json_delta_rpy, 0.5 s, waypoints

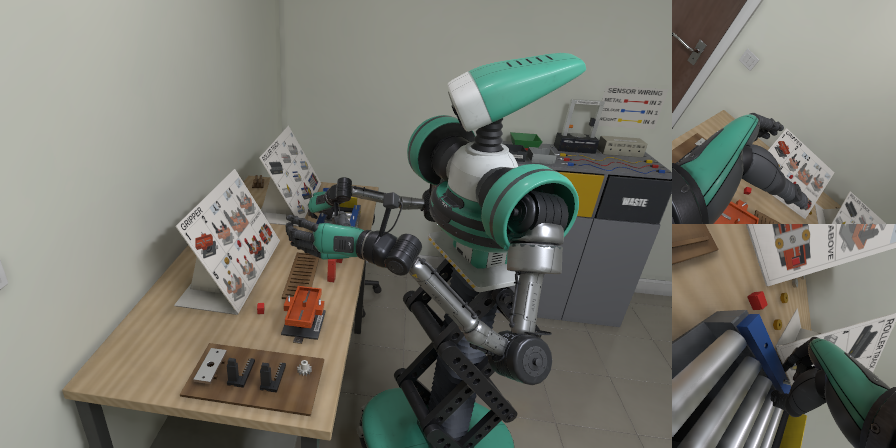R 283 -540 903, -33 -55 -77, 90 -43 -7, 19, tips 14 23 124, 15 71 126, 7 43 70, -10 41 61, -22 40 55. L 460 78 1226, 9 -99 -10, -100 -9 -2, 96, tips 15 12 123, 21 -106 124, 4 -106 125, -13 -107 122, -28 -104 102. Base. Camera 683 946 1686, -26 -85 -47, -96 28 3

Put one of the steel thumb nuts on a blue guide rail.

{"right": {"position": {"x": -0.1, "y": 0.0, "z": 80.4}, "rotation": {"roll": -0.1, "pitch": 0.0, "yaw": 0.1}, "thumb": {"thumb_x": 0.1, "thumb_y": -0.5, "thumb_z": 0.0}, "index": {"index_x": 0.0, "index_y": 0.1, "index_z": 0.0}, "middle": {"middle_x": 0.0, "middle_y": -0.1, "middle_z": 3.9}, "ring": {"ring_x": 0.0, "ring_y": -0.2, "ring_z": 4.3}, "little": {"little_x": 0.4, "little_y": -1.2, "little_z": 4.2}}, "left": {"position": {"x": -0.1, "y": -0.2, "z": 0.0}}, "base": {"forward": -0.1, "left": -0.1, "turn_left": 0.0}}
